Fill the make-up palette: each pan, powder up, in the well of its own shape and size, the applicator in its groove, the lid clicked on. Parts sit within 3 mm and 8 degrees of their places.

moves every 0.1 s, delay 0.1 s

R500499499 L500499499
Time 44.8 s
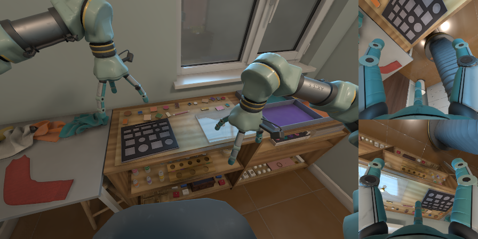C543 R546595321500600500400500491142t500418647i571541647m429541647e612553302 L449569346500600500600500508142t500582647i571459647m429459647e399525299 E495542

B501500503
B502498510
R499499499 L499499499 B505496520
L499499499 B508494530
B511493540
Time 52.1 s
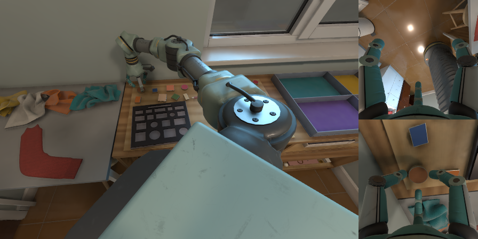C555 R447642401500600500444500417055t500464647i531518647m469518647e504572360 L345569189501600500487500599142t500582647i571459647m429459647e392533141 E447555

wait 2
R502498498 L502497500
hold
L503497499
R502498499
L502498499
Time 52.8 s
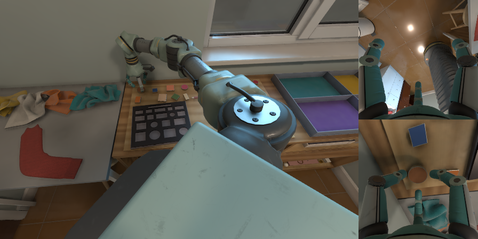C555 R447642401500600500444500417056t500464647i531518647m469518647e505572361 L345569189500600500488500599142t500582647i571459647m429459647e392532141 E447555

hold
hold
R501502500
R501506501
R501511501
R501513500
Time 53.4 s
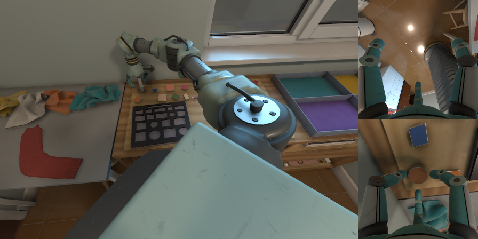C555 R447643401500600500444500417056t500464647i531518647m469518647e504573360 L345569189501600500487500599142t500582647i571459647m429459647e392532141 E447555

R501513499
R500510499
R501506499
hold
hold
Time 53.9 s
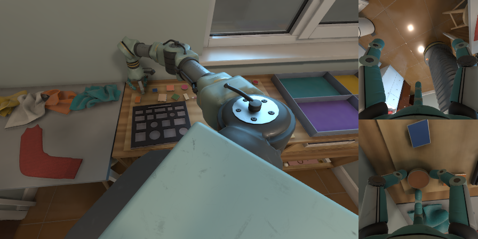C555 R447648401500600500444500417056t500464647i531518647m469518647e503575359 L345569189501600500487500599142t500582647i571459647m429459647e392532141 E447555

hold
Rt500506500i495497500m505497500
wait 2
R501499499
Rt500503499i497497499m502498499
Ri495496499m503497499
Rt500504498i494495498m504497499
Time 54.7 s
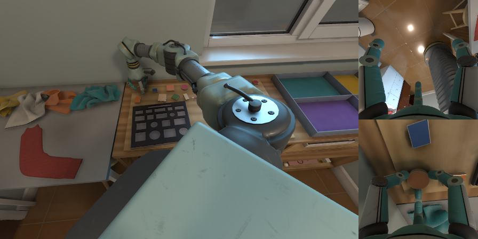C555 R447648401500600500444500417046t500469647i527515647m473515647e502575359 L345569189501600500487500599142t500582647i571459647m429459647e392532141 E447555

Rt500505498i493495498m504496499
Rt500506498i493495497m505497498
Ri492494497m506497498
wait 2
R502493498
R503486495
R507478485500499500500
R511473473500498500500
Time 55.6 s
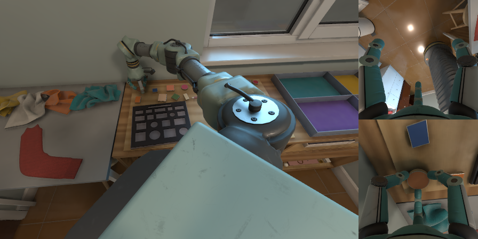C555 R447645400500600500444500417045t500469646i527515647m473515647e505574360 L345569189501600500487500599142t500582647i571459647m429459647e392532141 E447555

R517473458500496500500
R522474447500496500500
R526479435500495500500
R529483426500495500500
R531489419499494500500
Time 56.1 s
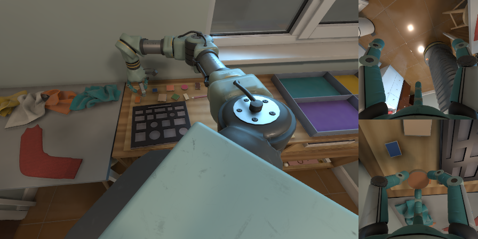C555 R455636379500600501449501414045t500469646i527515647m473515647e524570365 L345569189501600500487500599142t500582647i571459647m429459647e392532141 E447555

R532493417499494500500
R532497416499494499500
R532501416499494499500
R531505419499494499500
R529510424499494500500
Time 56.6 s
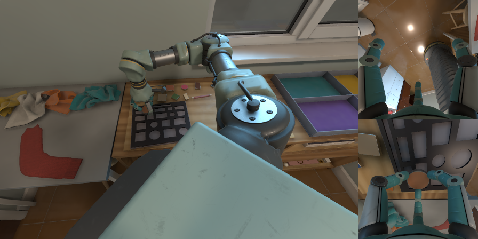C555 R467635346500600501456501410045t500469646i527515647m473515647e534572365 L345569189501600500487500599142t500582647i571459647m429459647e391532141 E447555

R524513436499495500500
R519516448499495500500
R514517465499496500500
R509515479499496500500
R505510490
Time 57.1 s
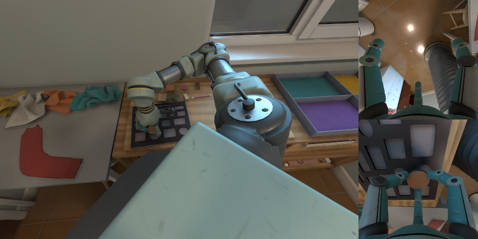C555 R474641326500600501462501407045t500469646i527515647m473515647e533578364 L345569189501600500487500599142t500582647i571459647m429459647e391532141 E447555

R503505496
hold
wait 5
R501500501
hold
hold
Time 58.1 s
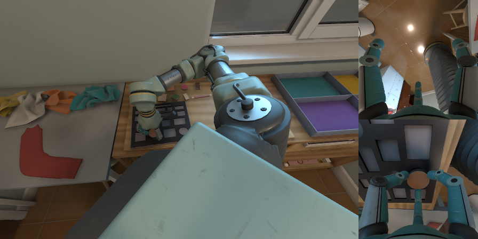C555 R474643325500600500463500407045t500469646i527515647m473515647e533580363 L345569189501600500487500599142t500582647i571459647m429459647e391532141 E447555

R501499500
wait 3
R500501499499500500500
R500502499
R501503499
R501503500
R501503500
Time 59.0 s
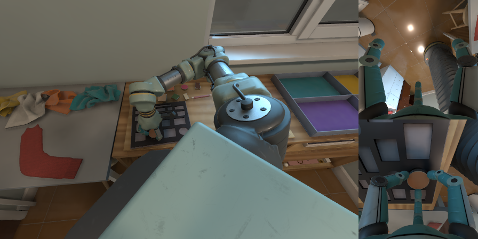C555 R474643325500600500463500407045t500469646i527515647m473515647e533580363 L345569189501600500487500599142t500582647i571459647m429459647e391532141 E447555

R501503500
R501503500
hold
hold
hold
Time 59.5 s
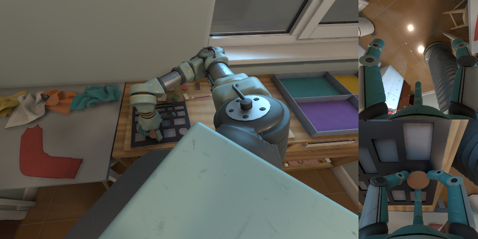C555 R474645325500600500463500407045t500469646i527515647m473515647e533581363 L345569189501600500487500599142t500582647i571459647m429459647e391532141 E447555

Rt500498500i504503500m496503500
Rt500496500i507504500m493504500
Rt500495500i509506500m491505500
Rt500497500i506503500
Rt500501500i503501500m497501500
Ri498498500m502498500
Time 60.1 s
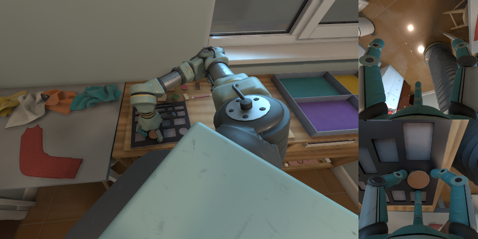C555 R474645325500600500463500407060t500464647i534519647m466519647e533581363 L345569189501600500487500599142t500582647i571459647m429459647e391532141 E447555

Ri496497500m506496500
Rt500501500m507496500
Ri497498500m507496500
Rm502499500
Rm499501500
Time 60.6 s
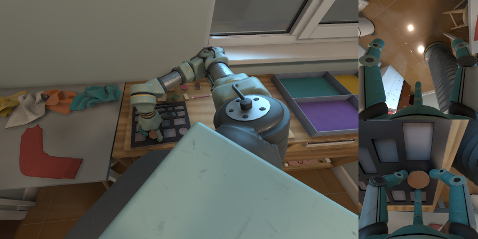C555 R474645325500600500463500407051t500467646i531517647m472515647e533581363 L345569189501600500487500599142t500582647i571459647m429459647e391532141 E447555

Rm497503500
Rm497503500
Rm499501500
R501497500
R501492500
R506488503
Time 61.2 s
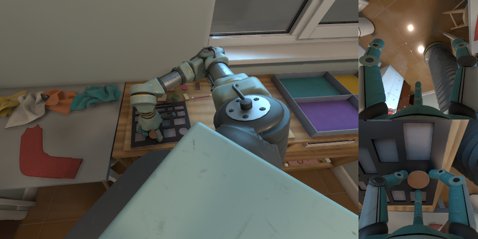C555 R474645325500600500463500407052t500467646i530516647m470517646e533581363 L345569189501600500487500599142t500582647i571459647m429459647e391532141 E447555

R513485508t500499500i500501500
R525486517t500498500m499500500
R537487527i501501500
R550490537i501501500
R561492545t500499500
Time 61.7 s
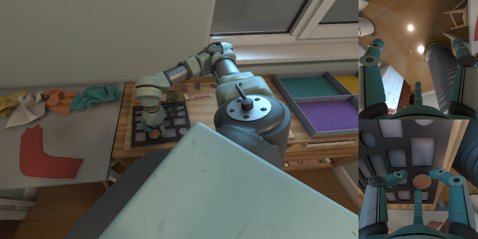C555 R482640331500600500463500407054t500465646i530517647m469517646e547574363 L345569189501600500487500599142t500582647i571459647m429459647e392532141 E447555

R568494550
R571494553
R572496554
R572496554
R572497554
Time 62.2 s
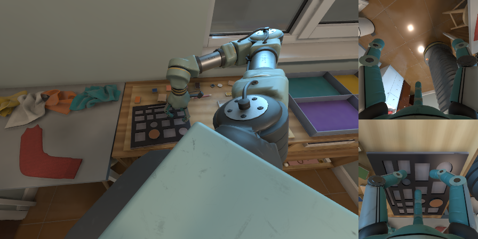C555 R508638351500600499463499407055t500464646i531518647m469517646e579559353 L345569189500600500487500599142t500582647i571459647m429459647e391532141 E447555

R573498554
R573499554e537473471
R573499554e529481475
R572500554
R572500553
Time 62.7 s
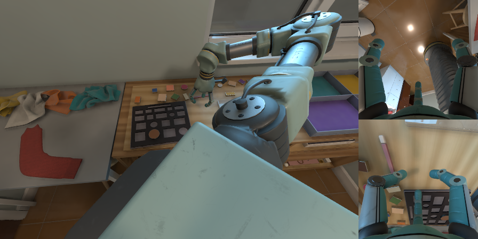C555 R534638371500600499463499407055t500464646i531518647m469517646e592549344 L345569189501600500487500599142t500582647i571459647m429459647e391532142 E447555

R572502553
R573502553
R570502552
R566503548501500500500
R558504542
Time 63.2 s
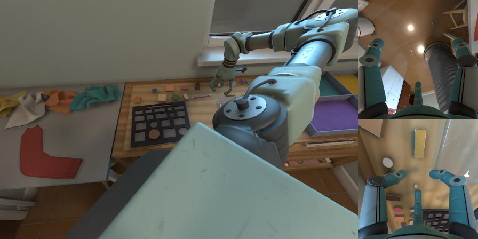C555 R565639395500600499463499407055t500464646i531518647m469517646e595548341 L345569189500600500487500599142t500582647i571459647m429459647e391532141 E447555

R548505535
R537505527
R525505518
R515503510
hold
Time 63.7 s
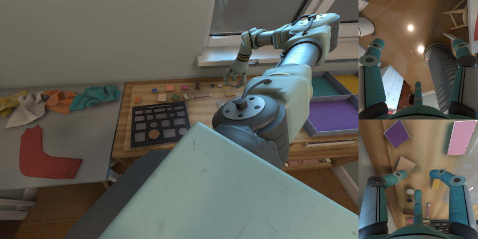C555 R582642407499600499463499407055t500464646i531518647m469517646e590552345 L344569189500600500487500599142t500582647i571459647m429459647e391532141 E447555

hold
hold
hold
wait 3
R499498498
hold
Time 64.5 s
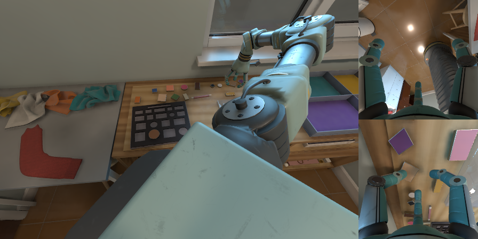C555 R583642408500600500463499407055t500464646i531518647m469517646e590552345 L345569189500600500487500599142t500582647i571459647m429459647e391532141 E447555

hold
hold
R501499499
hold
Rt500489500i494496500m506497500
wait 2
Ri497499500
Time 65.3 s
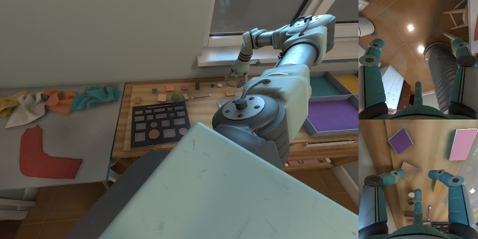C555 R583642407500600500463500407055t500457647i527515647m473516647e591552345 L345569189500600500487500599142t500582647i571459647m429459647e391532141 E447555

hold
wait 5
R500501502501501500500
R499504505
R499507507
R499507507
